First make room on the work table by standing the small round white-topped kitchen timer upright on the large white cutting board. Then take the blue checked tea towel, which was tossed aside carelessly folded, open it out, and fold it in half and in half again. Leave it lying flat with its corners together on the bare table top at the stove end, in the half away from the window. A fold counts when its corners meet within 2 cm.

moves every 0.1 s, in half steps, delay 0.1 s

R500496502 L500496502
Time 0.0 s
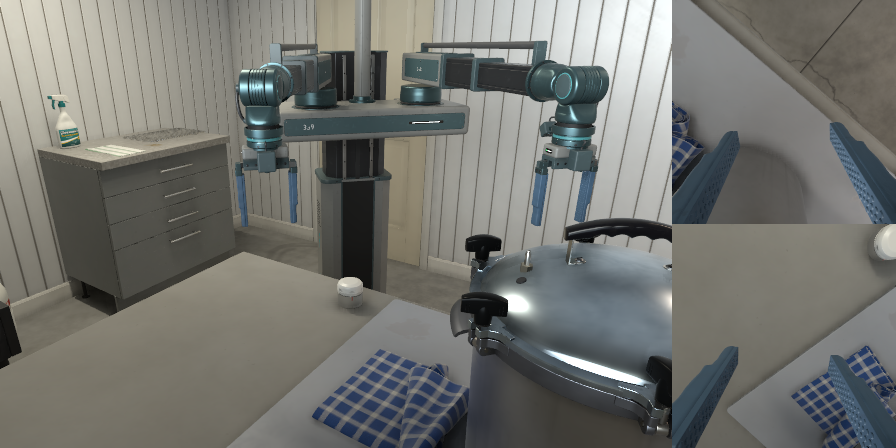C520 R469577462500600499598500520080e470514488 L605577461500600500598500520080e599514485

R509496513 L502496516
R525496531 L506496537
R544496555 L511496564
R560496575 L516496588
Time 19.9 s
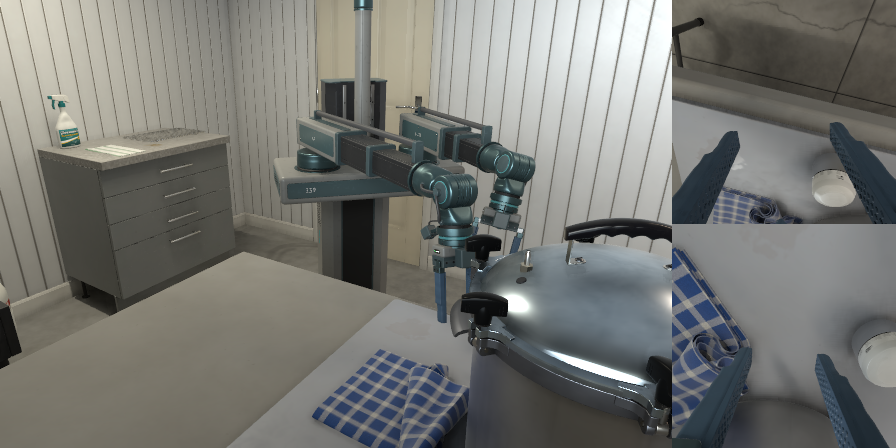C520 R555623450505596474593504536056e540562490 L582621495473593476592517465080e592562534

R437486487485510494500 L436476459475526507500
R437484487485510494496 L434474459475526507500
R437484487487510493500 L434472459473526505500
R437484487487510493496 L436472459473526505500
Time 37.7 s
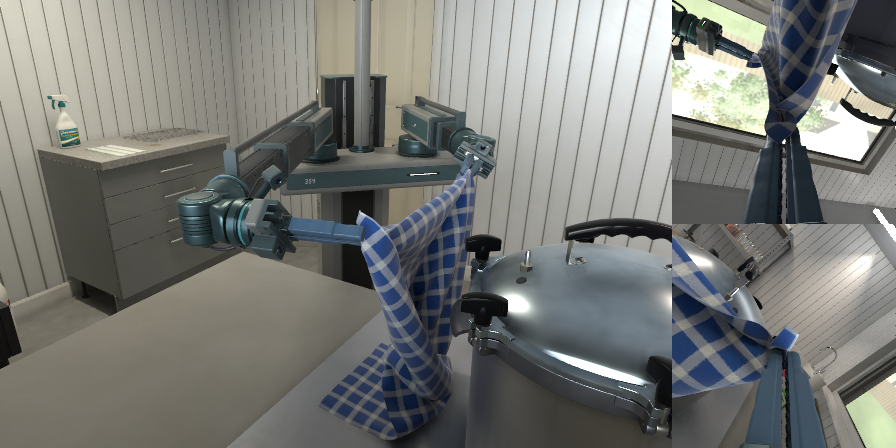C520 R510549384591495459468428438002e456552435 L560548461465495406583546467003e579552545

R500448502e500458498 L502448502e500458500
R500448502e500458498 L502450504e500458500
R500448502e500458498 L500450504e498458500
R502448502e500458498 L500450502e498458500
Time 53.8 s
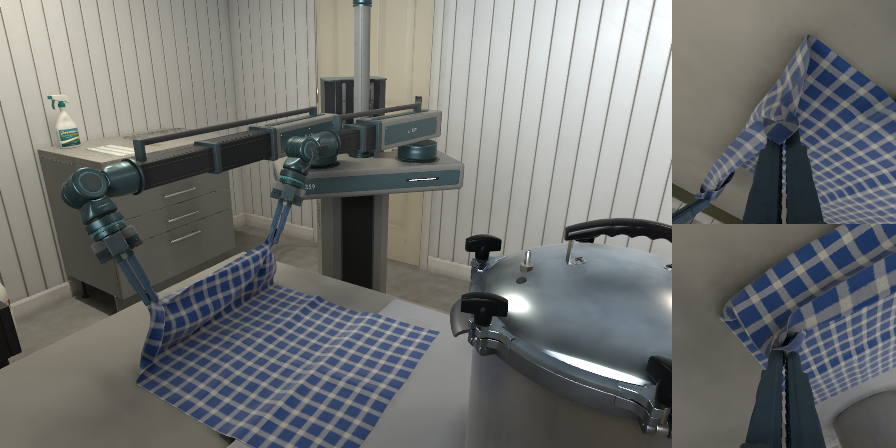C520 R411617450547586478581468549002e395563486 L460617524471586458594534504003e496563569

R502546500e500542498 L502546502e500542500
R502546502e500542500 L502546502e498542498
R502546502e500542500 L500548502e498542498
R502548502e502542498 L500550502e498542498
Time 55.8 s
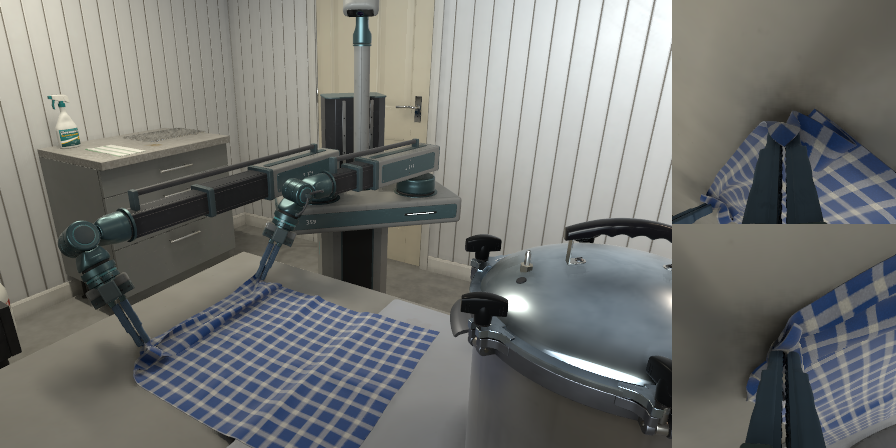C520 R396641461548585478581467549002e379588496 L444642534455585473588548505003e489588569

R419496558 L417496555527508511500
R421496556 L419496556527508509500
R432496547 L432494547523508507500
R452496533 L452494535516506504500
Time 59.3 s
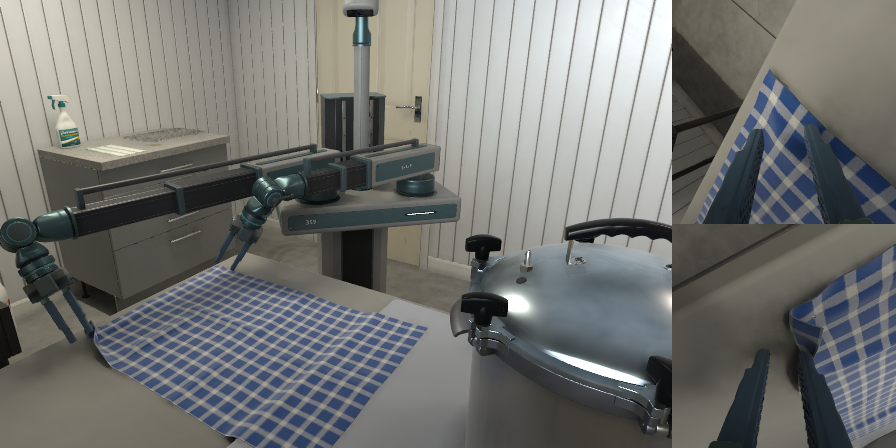C520 R365641464548585478581467548024e353587496 L421641550447585499584553512035e474587567

R500452502e498462502 L502454502e500462498
R500444502e494456503 L502446502e504456498
R502440502e494456503 L502442500e504456498
R502444502500500502500e496458502 L502446500e502458498
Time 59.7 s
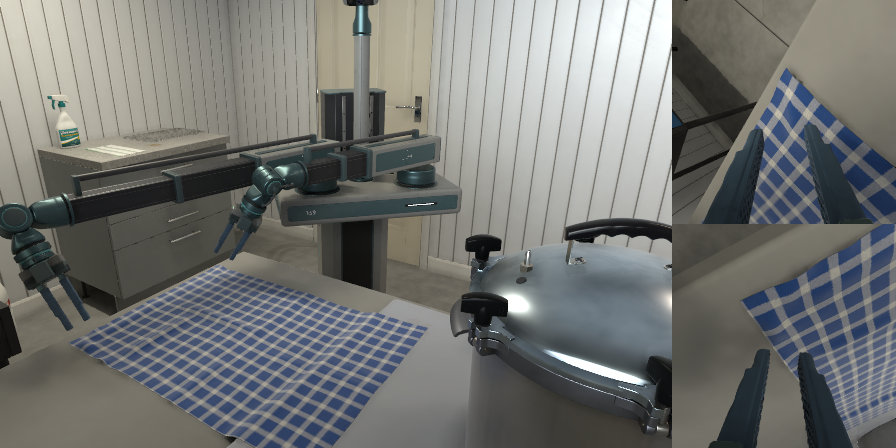C520 R365630464549584477581466549024e352578496 L421629550446584499583554512035e475578567

R502452502e502458500 L502452502e496458498
R502466500e504468498 L500468502e492468497
R502484500
hold
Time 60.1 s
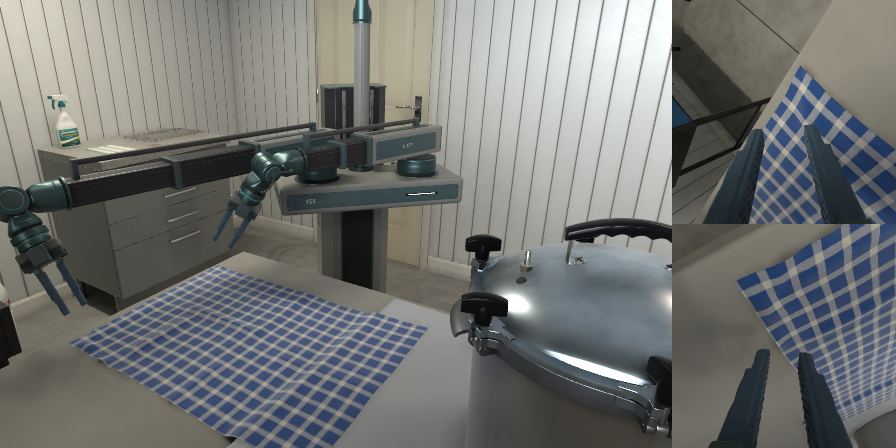C520 R365625464548585478581467549024e353571496 L421624550447585499584553512035e474571567

hold
hold
R515500494504506502504 L517502494498504496503
R532504481510512505508 L532506483497510492505
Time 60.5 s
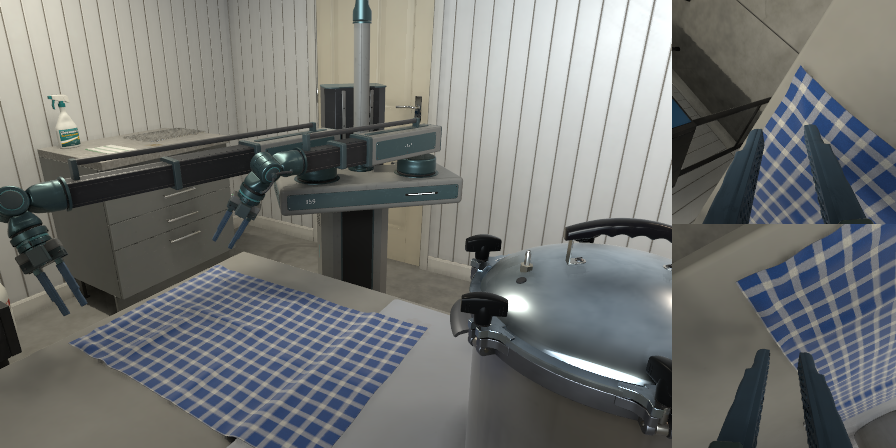C520 R367626463546586478583467545024e354571496 L423625549449586500585551510035e475571567

R551508471515520506500 L547510471493514487500
R562512463519526508512 L560514464492518485507
R569514459521528510500 L566514463492520483500
R569512459521530512508 L567514461492520481503
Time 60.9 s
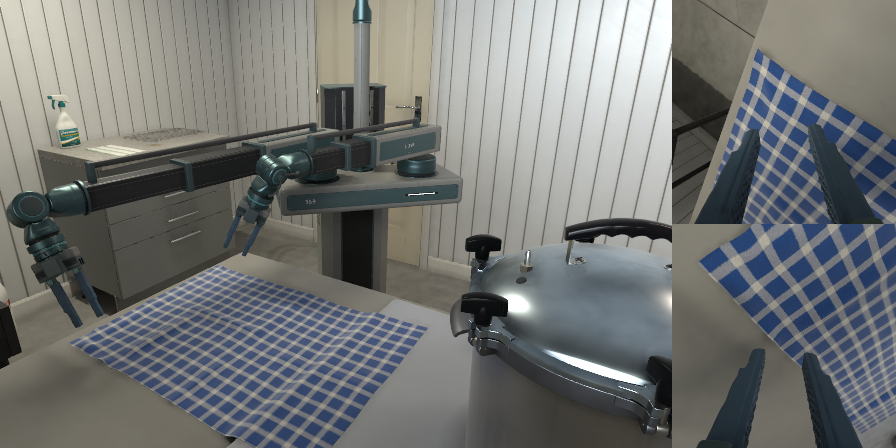C520 R379629455538591482591467526036e371571486 L435628542457590501590543497042e480571559

R569508461519530512500 L565512461492520481500
R571508459517530512503 L567512461492520481503
R569508459517530512500 L566510463492520481500
R567506461517532512504 L564508463492520481500
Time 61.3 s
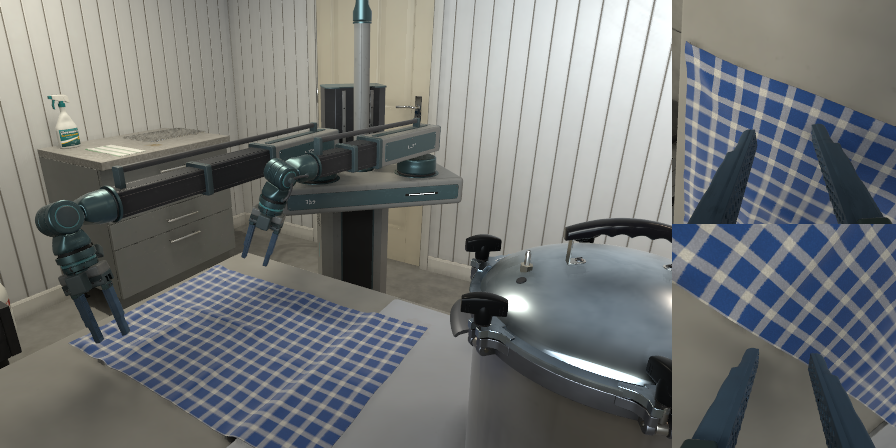C520 R394632446526596488597474500044e390571475 L449631533471596501594529480048e484571552

R567504459515532514500 L567506461494520481500
R569504459513532513504 L567506461494520481505
R571502459513532513500 L566504463494522481500
R569500461510532515504 L564502463496522481503
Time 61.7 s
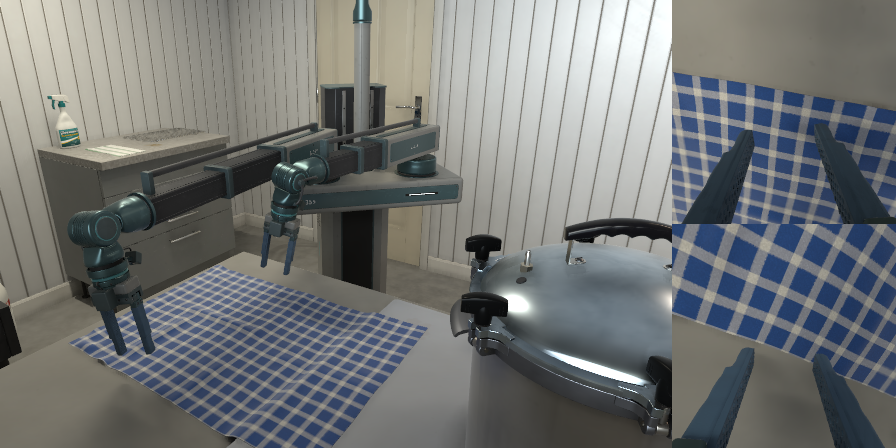C520 R409634436514599494595485473052e410571464 L464633524484599500592515464053e489571544

R569500461510532515500 L564502463498520482500
R564498463508530515500 L562500463498520482500
R554496468507524513500 L551498471498516484500
R538496480505518509500 L536498480497512490500
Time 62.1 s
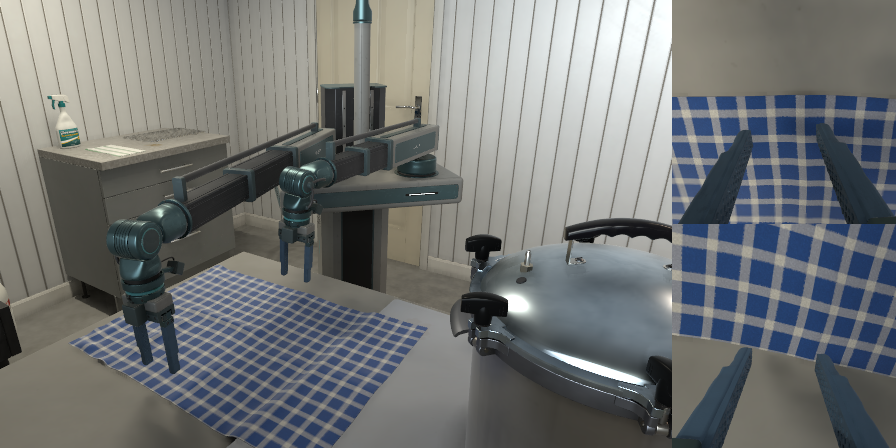C520 R423634428502600499588498452056e429571453 L477634516497600500587503450056e493571537

R519496492502510504500 L519498492499506494500
L506496499500502498500
hold
hold
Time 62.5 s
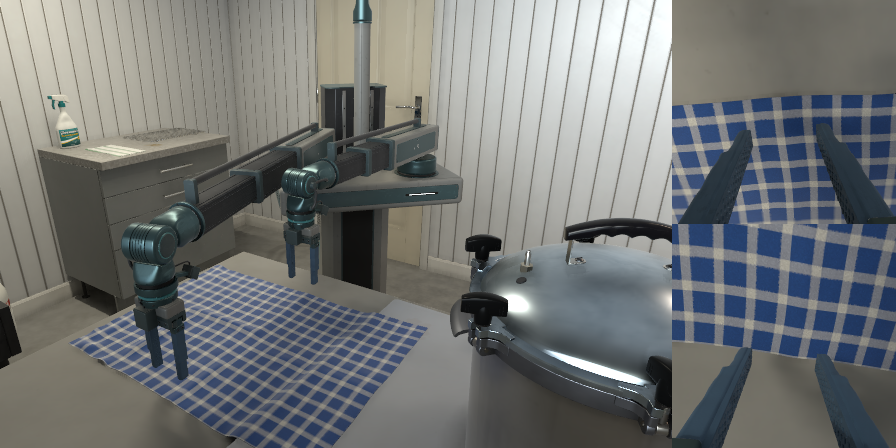C520 R425634426500600500586500448056e432571451 L479634514500600500585500448056e493571535

hold
R502496500
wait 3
R499496506500502500500 L500496504
R497496510 L498496504
hold
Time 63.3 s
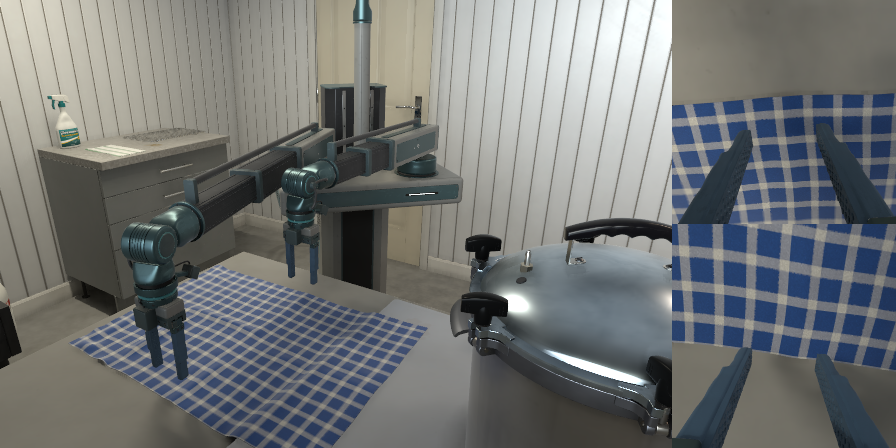C520 R425634427500600500585500448056e431571452 L478634515500600500585500448056e493571536

hold
R502496502
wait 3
R502500502 L502502502
R502514502e498518498 L502514502e496518500
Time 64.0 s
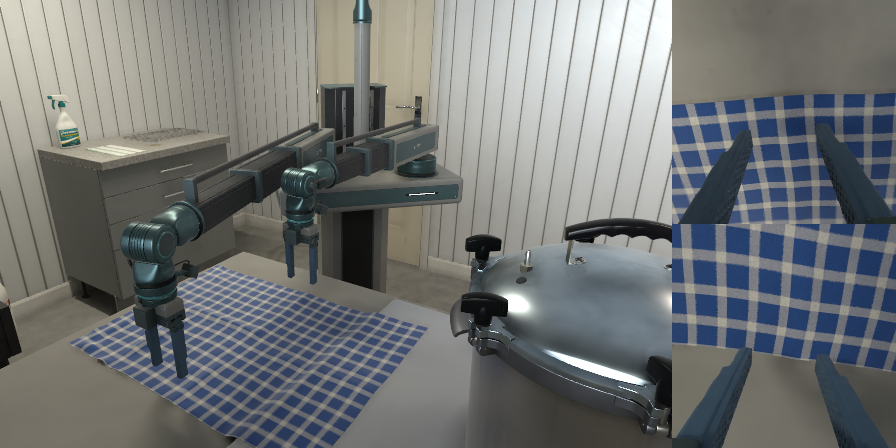C520 R425635427500600500585500448056e431572452 L478635515500600500585500448056e493572536

R502530502e498534498 L500532502e496534500
R500542502e498542498 L500544500e496542500
R500544502e498544498 L502544500e498544500
R502536502e498540498 L502538502e498540500
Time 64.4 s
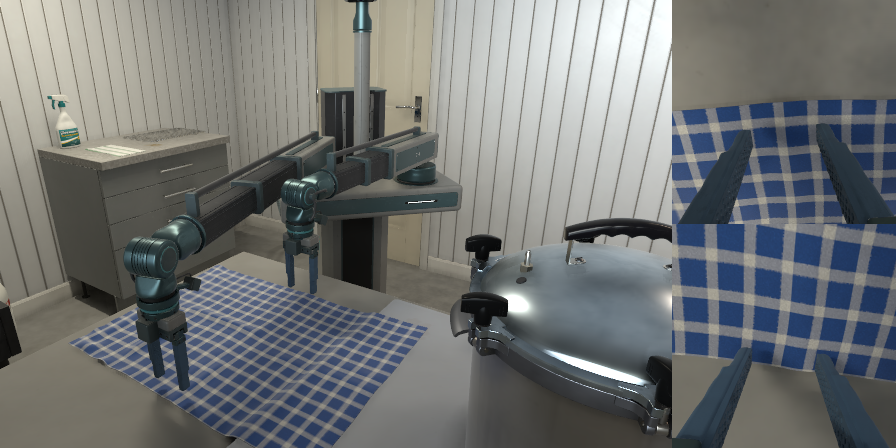C520 R425645427500600500585500448056e431580452 L478645515500600500585500448056e493580536

R502520502e500526498 L502522502e498526502
hold
hold
hold
